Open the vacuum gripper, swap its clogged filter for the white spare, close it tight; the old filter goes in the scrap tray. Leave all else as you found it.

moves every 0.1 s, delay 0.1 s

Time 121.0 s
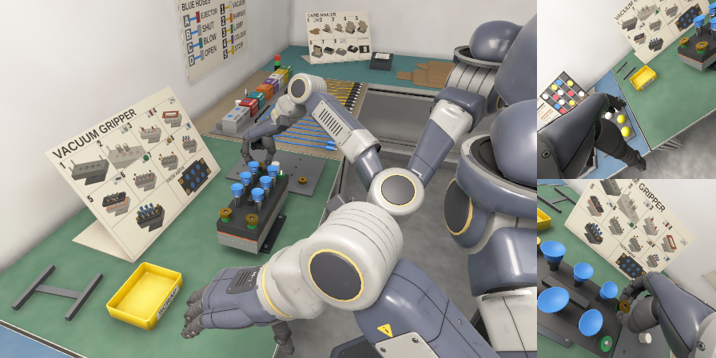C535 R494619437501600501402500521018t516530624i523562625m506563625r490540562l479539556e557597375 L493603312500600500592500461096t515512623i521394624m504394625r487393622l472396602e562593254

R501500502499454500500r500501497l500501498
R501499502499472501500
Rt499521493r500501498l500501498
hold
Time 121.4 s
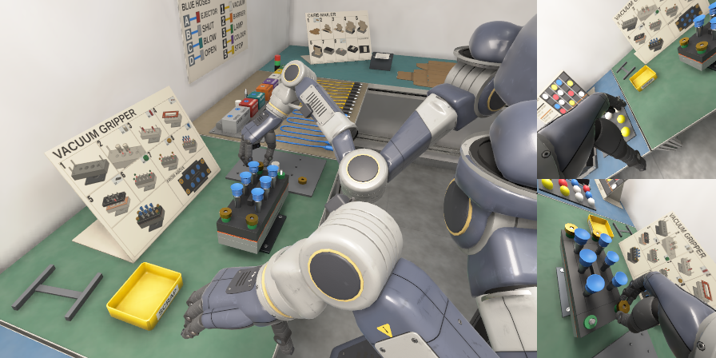C535 R494619437500600501409500459018t517529624i523562625m507562625r490541559l479540554e548596389 L493603312500600500592500461096t515512623i521394624m504394625r487393622l472396602e562593254

hold
Rt498515496i499494498m499493497r500501499
Rt500504499i500498499m500498499r500501500
Rt500499500i500501500m500501500r500500501l500500501
Rt500498500i500502500m500502500
Rt500497500i500503500m500503500
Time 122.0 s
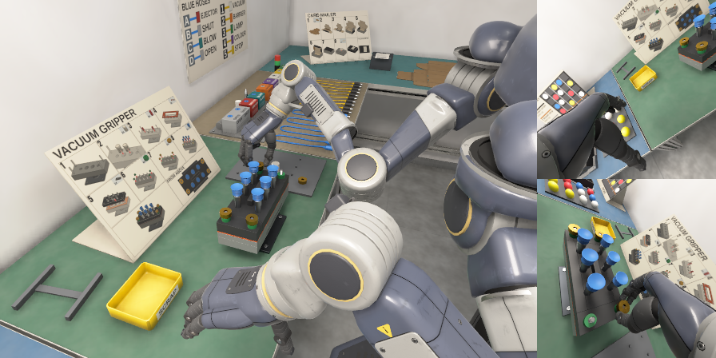C535 R494619437500600500409500458020t517528625i524563625m506563626r490542558l478541552e547596389 L493603312500600500592500461096t515512623i521394624m504394625r487393622l472396602e562593254

Rt499496500i500505500m500505500
Rt499493500i500508500m500507500r500500502l501499502
Rt498496500i500506500r500500504l500499504
Rl500499504
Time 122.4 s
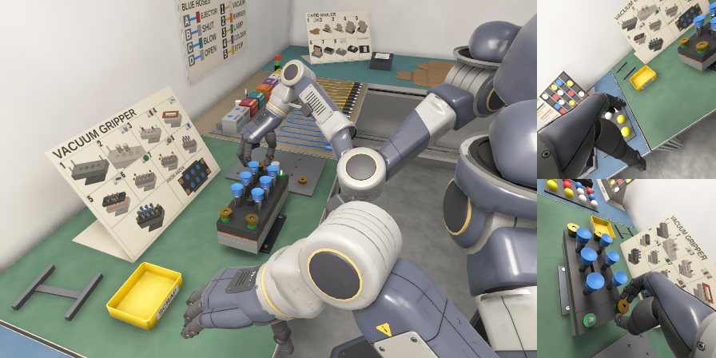C535 R494619437500600501409500458031t517523625i524569625m506569626r490541559l479540554e547596389 L493603312500600500592500461096t515512623i521394624m504394625r487393622l472396602e562593254

Rr500500503l500499504
R502500500500505500500
R501500500500524500500r500500502e511501480
R501500500500542500500r500500502
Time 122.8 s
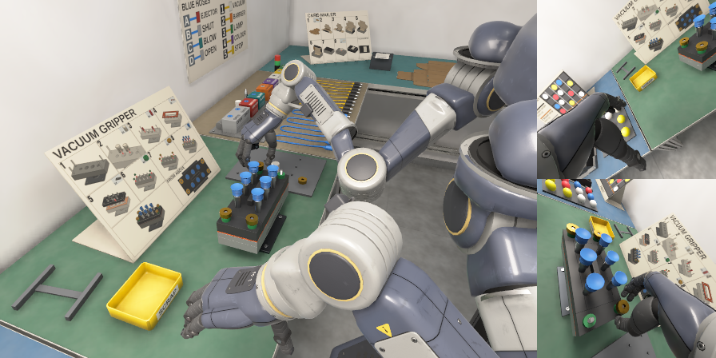C535 R494619437500600500408500461036t515521625i524572625m506572626r490541563l479539559e548596388 L493603312500600500592500461096t515512623i521394624m504394625r487393622l472396602e562593254

R502499500500550500500
R502499500500551500500r500499501e528501466
R501499501500550500500r500499501
R501499501501549500500
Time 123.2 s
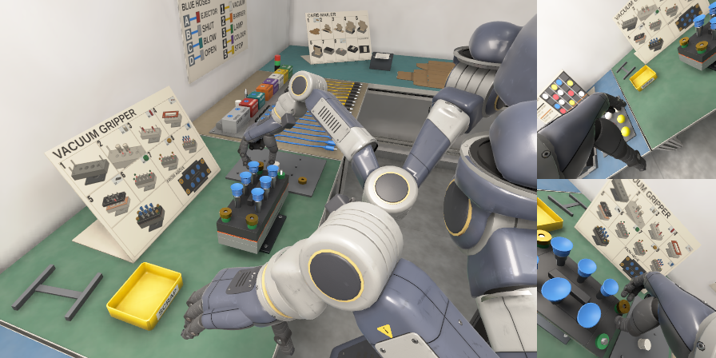C535 R494620437501600500404501530036t515521625i524572625m506572626r490541565l479539559e558597374 L493603312500600500592500461096t515512623i521394624m504394625r487393622l472396602e562593253

R501499500501549500500
R500499500501547500500
R500498501502531500500
hold
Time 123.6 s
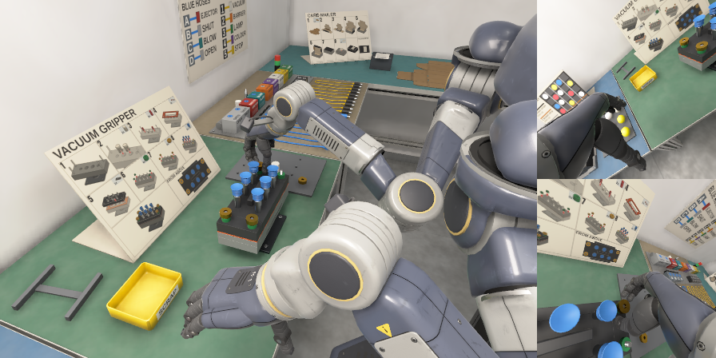C535 R494620437500600499449501586036t515521625i524572625m506572626r490540566l479539559e563596368 L493603312500600500592500461096t515512623i521394624m504394625r487393622l472396602e562593254

R502500501500502500500
hold
hold
R501499500t500504500i500496500m500496500
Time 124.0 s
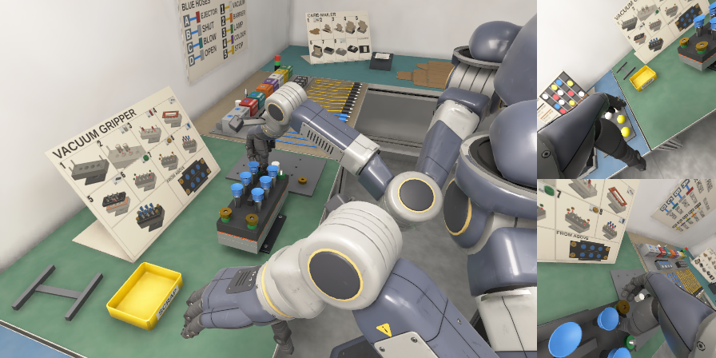C535 R494619437500600500458500591036t515521625i524572625m506572626r490540566l479539559e563595368 L493603312500600500592500461096t515512623i521394624m504394625r487393622l472396602e562593254

Rt500506500i500495500m500495500
Rt500506500i500495500m500494500
Rt500505500i500495500m500494500
Rt500505500i500495500m500494500
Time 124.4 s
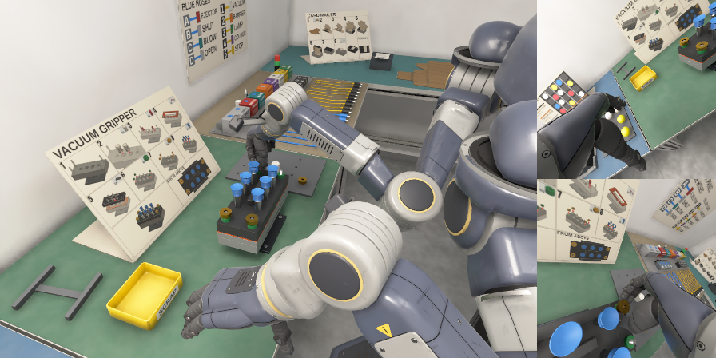C535 R494619437500600500458500591025t515526625i524567626m506566626r490540566l479539559e563595368 L493604312500600500592500461096t515512623i521394624m504394625r487393622l472396602e562593254

Rt500500499i500494500m500494500
R501500501500497500500i500494500m500499500
R501500500500481500500t500509498i499497499m500496498e502500498
R502500500499462500500t501518496i499495498m500494497r500500497l500501498
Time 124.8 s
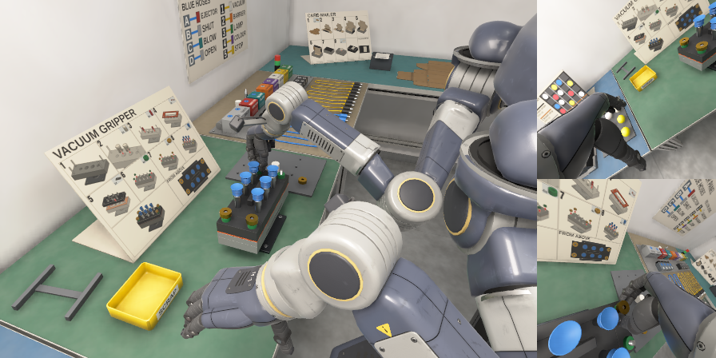C535 R493619437501600500453500588021t515526624i524562626m506563626r490540566l479539559e563595368 L493604312500600500592500461096t515512623i521394624m504394625r487393622l472396602e562593254

R502500500499453500500t502524493i498492496m499490495l501500497
R502500501500452501500t501521493i498490496r500500497l501501497
R501499501500451501500r500500497l501501498
R501499501500449500500t500520494i499490497m500490496r500500497l500500498e473497529
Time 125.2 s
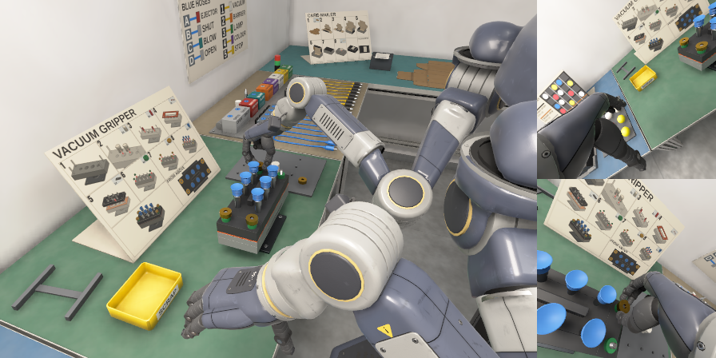C535 R494619437500600500407500537018t516529624i523563625m505562625r490540562l479540556e561596371 L493603312500600500592500461096t515512623i521394624m504394625r487393622l472396602e562593253

R501499501500448500500r500500497l500500498
R501499501500449501500e472494539
R501499501499464501500r500501497l500501498
R501499501499485500500
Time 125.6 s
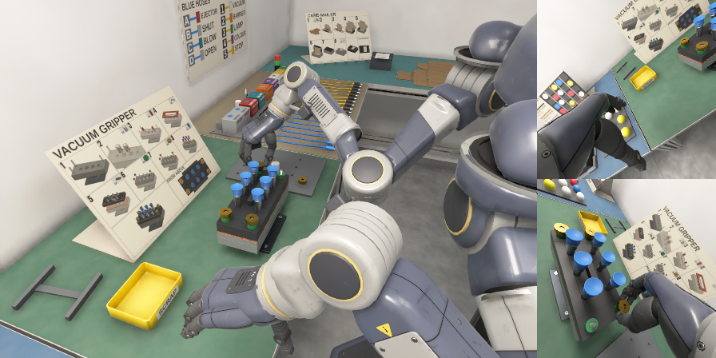C535 R494619437500600501407500464018t516529624i524563625m506562625r491540559l479540554e549595385 L493603312500600500592500461096t515512623i521394624m504394625r487393622l472396602e562593254

hold
Rr499501499l500501498
Rt499518494i498491497m500491496
Rt500508498i499496499m500496499l500500499
Rt500499500i500501500m500501500r501499501l500499501
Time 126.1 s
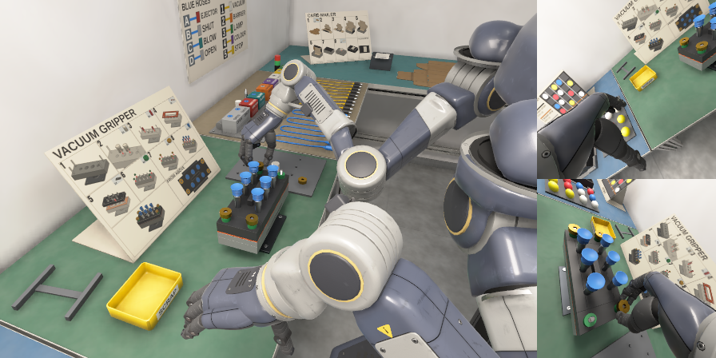C535 R494619437500600500409500458019t516529624i524563625m506562625r490542557l478542551e547594389 L493603312500600500592500461096t515512623i521394624m504394625r487393622l472396602e562593254

Rt500498500i500502500m500502500
Rt500498500i500503500m500503500
Rt500497500i500504500m500504500
Rt499494500i500507500m500508500r500500502l500500502
Rt499496500r499500504
Rr499499504l501499505
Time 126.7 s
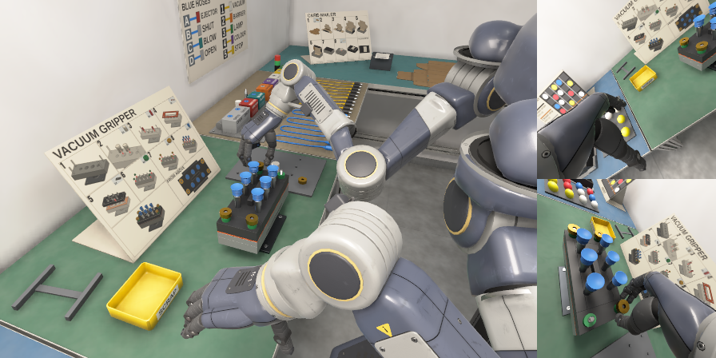C535 R494619437500600500409500458030t516524625i524569625m506568626r491540558l478541553e547594389 L493603312500600500592500461096t515512623i521394624m504394625r487393622l472396602e562593254

Rl500500503
Rr500500502l500500503
R501500500500516500500r500500502l500500502
R501500500500537500500r500500502e519503469
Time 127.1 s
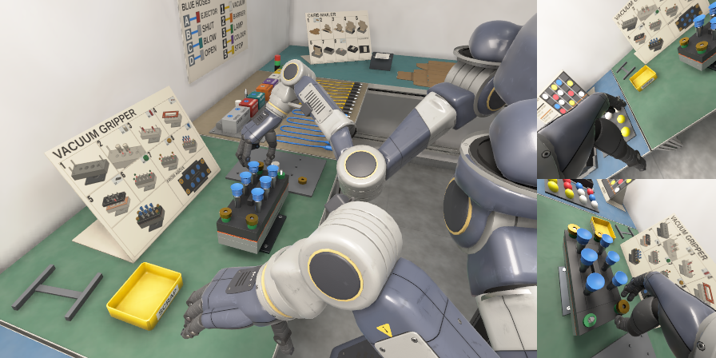C535 R494619437500600500409500458036t515522625i524572625m506572626r490540563l478540557e547594389 L493603312500600500592500461096t515512623i521394624m504394625r487393622l472396602e562593254

R502500500500548500500r500500502
R502499500501551500500l500500501
R501499501501551500500r500501502e527500469
R501499501501550500500l501499501
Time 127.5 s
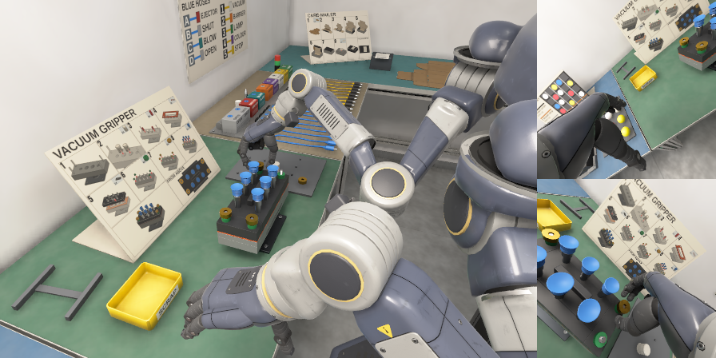C535 R494619437501600500403501522036t515522625i524572625m506572626r490540565l478540559e557596375 L493603312500600500592500461096t515512623i521394624m504394625r487393622l472396602e562593254

R501500501501549500500
R501499501501548500500
R500498501501538501500
R500499501501518501500
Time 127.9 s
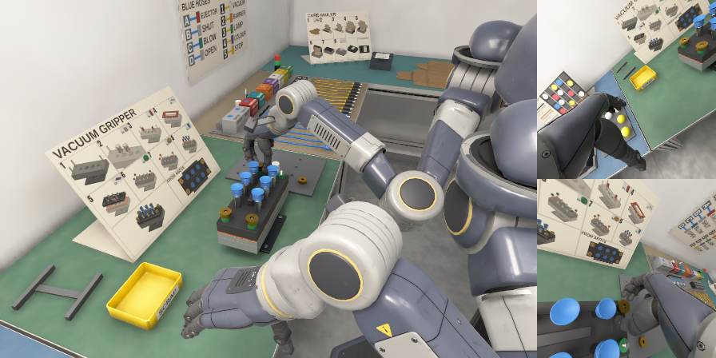C535 R494619437501600499444501583036t515522625i524572625m506572626r490540566l479539560e563594367 L493604312500600500592500461096t515512623i521394624m504394625r487393622l472396602e562593254

hold
hold
R502499500500500499500
hold
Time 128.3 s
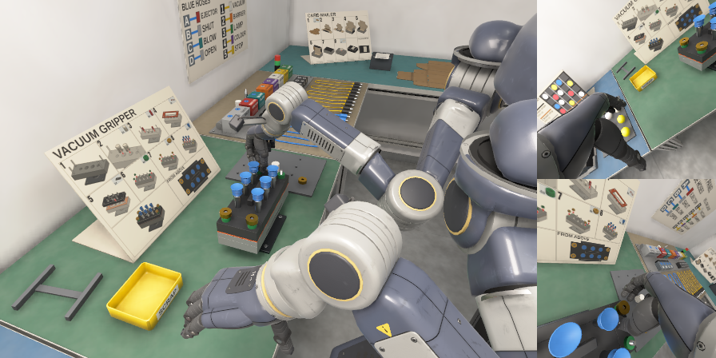C535 R493619437500600500458500591036t515522625i524572625m506572626r490540566l479539560e563594367 L493603312500600500592500461096t515512623i521394624m504394625r487393622l472396602e562593254

hold
Rt500505500i500495500m500494500
hold
Rt500505500i500495500m501494500
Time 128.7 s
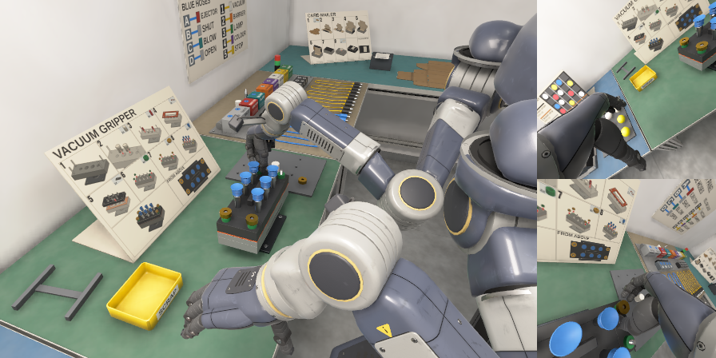C535 R494619437501600500458500591030t516524625i524569626m506569626r490540566l479539560e563594367 L493604312500600500592500461096t515512623i521394624m504394625r487393622l472396602e562593254

Rt499505500i500495500m501494500
Rt499505500i500495500m500494500
Rt500499500i500494500m500494500
Ri500497500m500499499
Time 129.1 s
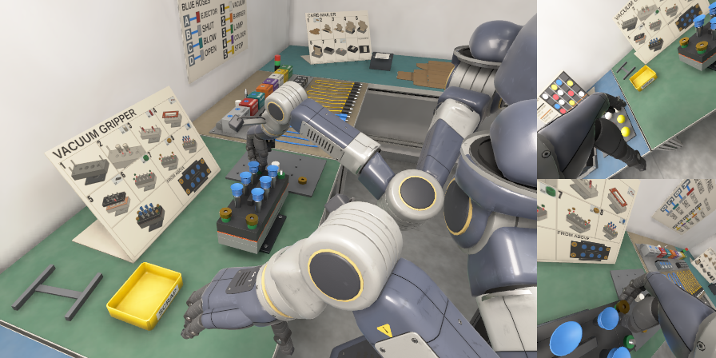C535 R494619437500600500458500591021t515527625i524564626m506563626r490540566l479539560e563594367 L493603312500600500592500461096t515512623i521394624m504394625r487393622l472396602e562593254

Rt501510498i499497499m500495498r500500499l500500499
Rt501519495i499494498m499493497r500500497l500500498
Rt501521494i499493497m499491496l500500497
R501500500500489500500r500500497e502499498
R501500501500469500500i498491497m500490496r500500497l501501497e502505501
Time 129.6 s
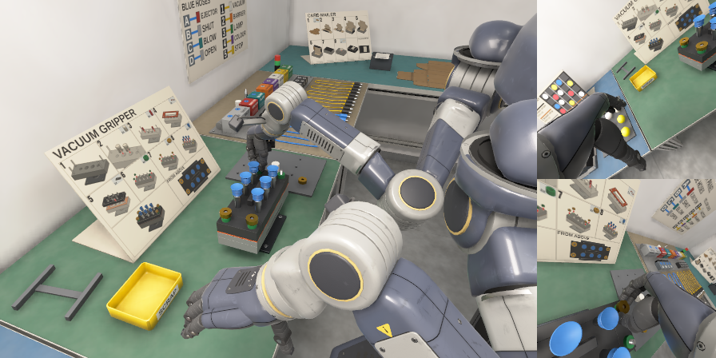C535 R494619437501600500458500591019t515529624i524563626m506562626r490540564l479539558e563594367 L493603312500600500592500461096t515512623i521394624m504394625r487393622l472396602e562593254

R501500501499455501500t502519494r500500497e499515512
R501500501500450501500t502520494i498490497m500490496r500500497l501501498
R501500500500449500500t502521493i499489497r500500497l500500498
R501500500500449500500l500500498
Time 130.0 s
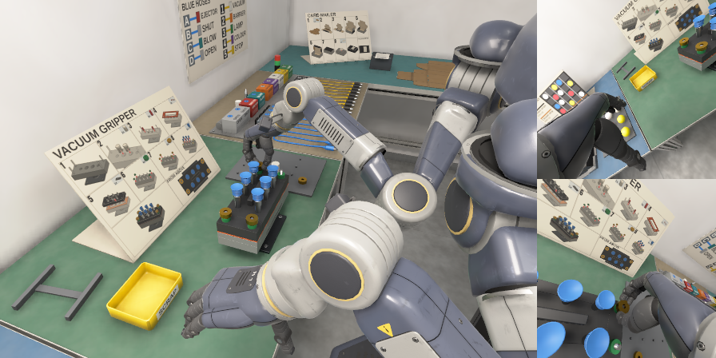C535 R494619437500600500414500551018t516529624i523563625m506562625r490540561l479540555e562598371 L493603312500600500592500461096t515512623i521394624m504394625r487393622l472396602e562593254

R501500500500449500500t501521493r500501497l500500498e470491530
R501500500499448500500
R501499500499458501500e476491531
R502499500500479501500r499501499l500501499
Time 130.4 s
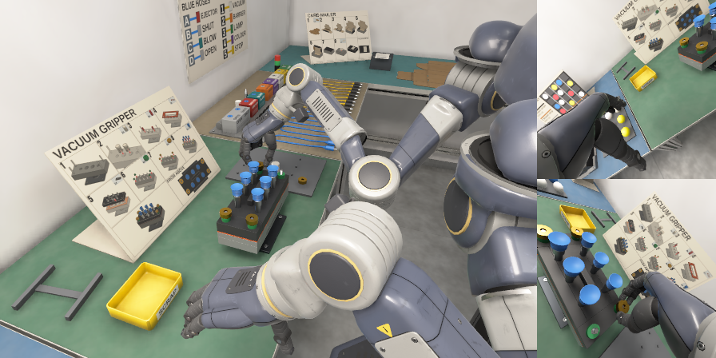C535 R494619437500600501403501475018t515529624i524562625m507561625r490541557l479540552e550596385 L493604312500600500592500461096t515512623i521394624m504394625r487393622l472396602e562593254

hold
hold
Rr500502499l500501500
Rt501512497i499494498m500494498r500501500
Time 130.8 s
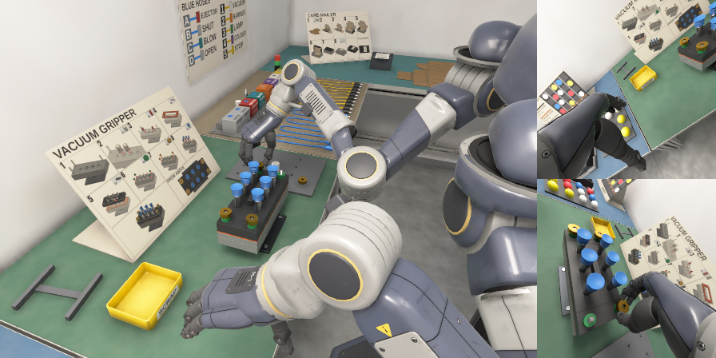C535 R494619437499600501409500458018t515529624i525562626m507562625r490542556l478541551e547595388 L493603312500600500592500461096t515512623i521394624m504394625r487393622l472396602e562593254

Rt500501500i500499500m500499500r500499500l500499500
Rt500499500i500501500m500501500l500499500
Rt500498500i500503500m500502500
Rt500497500i500504500m500504500
R501500501t500494500i500507500m500508500r500500502l501500501
R501500501i499507500m500509500r500498503l501500503
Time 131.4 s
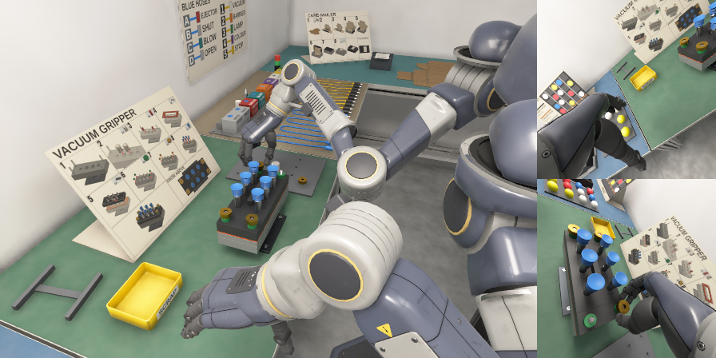C535 R494619437500600501409500458026t515525625i525567626m507566626r490541556l478541551e547595388 L493603312500600500592500461096t515512623i521394624m504394625r487393622l472396602e562593254

Rt500497500i499504500m500505500r500499506l500499503
Rr500500504l500499506
Rr500500502l500499504
R501500500500510500500r500500502l501499504
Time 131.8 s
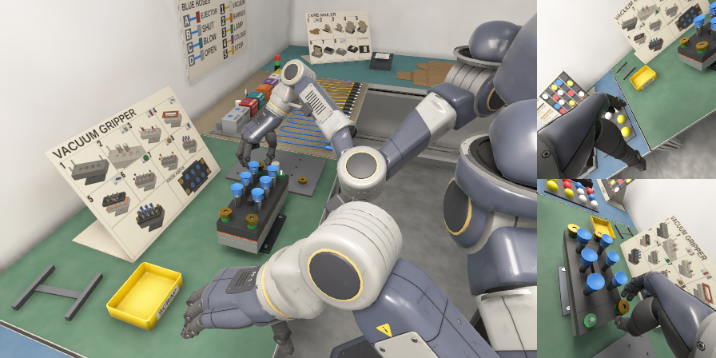C535 R494619437500600501409500458036t515521625i524572626m507572626r490540562l478540557e547595388 L493603312500600500592500461096t515512623i521394624m504394625r487393622l472396602e562593254

R501500500500530500500r500500502l501500502
R501499500500545500500r500500502e524503465
R502499500500551500500r500500502l500500501
R502499501500551500500r500500502
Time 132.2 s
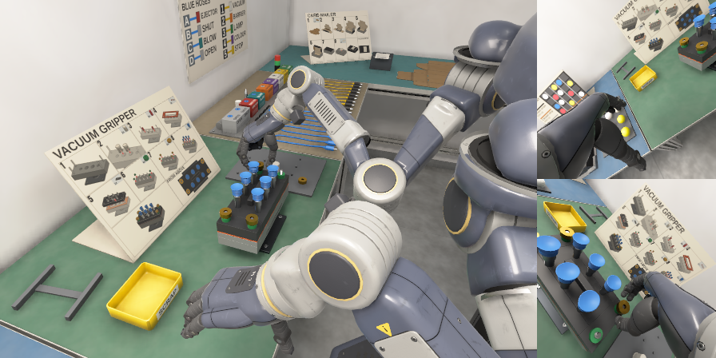C535 R494619437501600500400501507036t515521625i524572626m507572626r490540564l479539559e553596380 L493603312500600500592500461096t515512623i521394624m504394625r487393622l472396602e562593254

R501499501501550500500e522498474
R500499501501549500500
R500499500501549501500
R500499500501543501500
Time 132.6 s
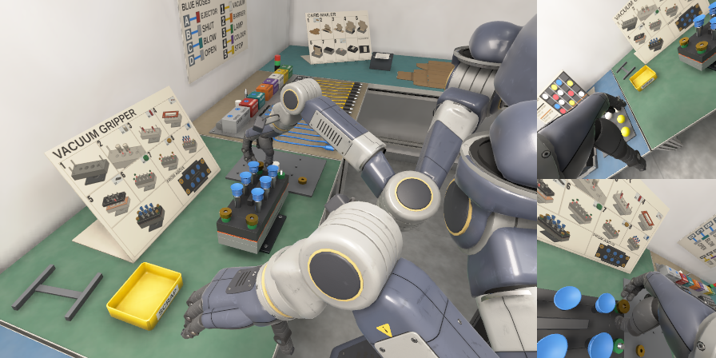C535 R494619437501600499432501574036t515521625i524572626m507572626r490540566l479539560e563595368 L493604312500600500592500461096t515512623i521394624m504394625r487393622l472396602e562593253

R501499501501524500500
hold
R501499501500501500500
hold
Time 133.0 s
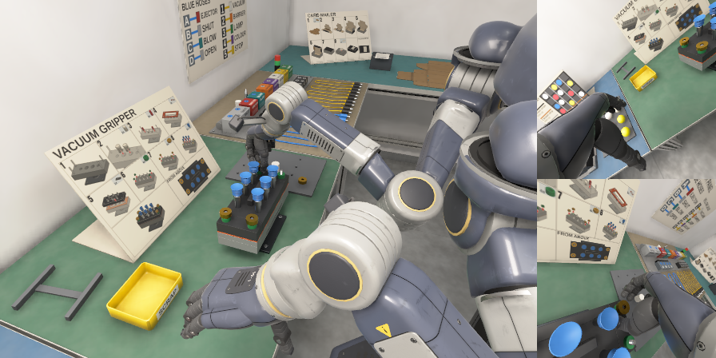C535 R494619437500600500458500591036t515521625i524572626m507572626r490540566l479539560e563595367 L493604312500600500592500461096t515512623i521394624m504394625r487393622l472396602e562593254

hold
Rt500506500i500494500m500494500
hold
Rt500506499i500493499m500493499
Rt500506499i500493499m500493499
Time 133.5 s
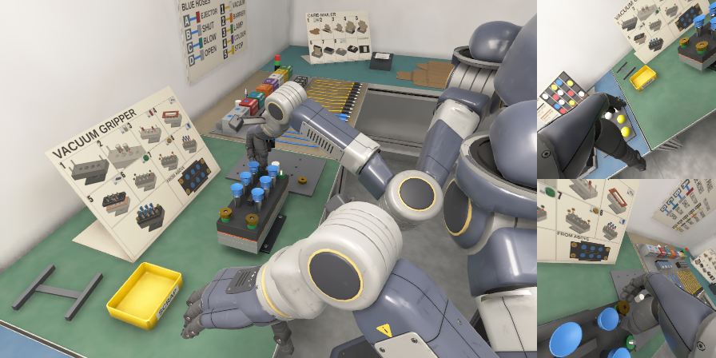C535 R493619437500600500458500591027t515525625i524567626m507568626r490540566l479539560e563594367 L493604312500600500592500461096t515512623i521394624m504394625r487393622l472396602e562593254

Rt500501500m500494500
Ri500501500m500499500
Rt501508498i499498499m499497498r500500499l500500499
Rt501517495i499494498m499494496r500500497l501500497
R502500500500494500500t502521493i499491497m499491496
